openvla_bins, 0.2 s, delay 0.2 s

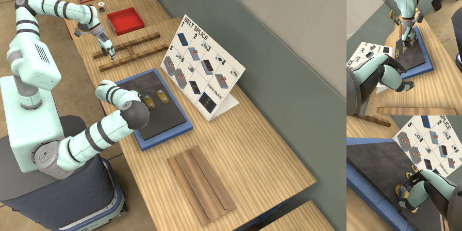R -184 -52 1226, 2 55 84, 85 -45 27, 6, tips 15 27 90, 15 54 92, 5 38 53. L -304 -280 1251, 0 56 83, -78 -51 35, 17, tips 13 -19 104, 13 -60 105, 5 -37 62. Base. Camera 1887, 0 -55 -83

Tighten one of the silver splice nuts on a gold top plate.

128 128 128 128 130 130 0 128 128 128 128 128 128 128 128 128 128 128 128 128 128 128 55 128 128 128 128 128 128 128 128 128 128 128 128
